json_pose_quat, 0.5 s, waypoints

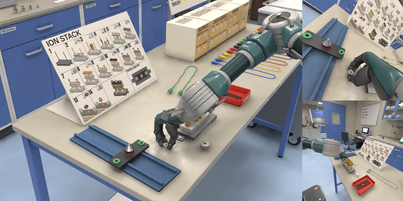R 486 -226 16, 0 1 -100, 91 -42 0, 12, tips 15 32 124, 24 59 126, 6 60 125, -10 40 66, -22 39 59. Base. Camera 167 528 636, 38 -78 -50, -90 -44 0
{"arm": {"position": [0.486, -0.226, 0.016], "rotation": [0.002, -0.843, -0.537, -0.002], "gripper": 0.012, "thumb": [0.015, 0.032, 0.124], "index": [0.024, 0.059, 0.126], "middle": [0.006, 0.060, 0.125], "ring": [-0.010, 0.040, 0.066], "little": [-0.022, 0.039, 0.059]}, "base": [0.000, 0.000, 0.000]}

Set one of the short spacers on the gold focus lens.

{"arm": {"position": [0.486, -0.227, 0.024], "gripper": 0.000, "thumb": [0.016, 0.043, 0.122], "index": [0.023, 0.052, 0.124], "middle": [0.006, 0.054, 0.124], "ring": [-0.010, 0.040, 0.063], "little": [-0.021, 0.039, 0.057]}}
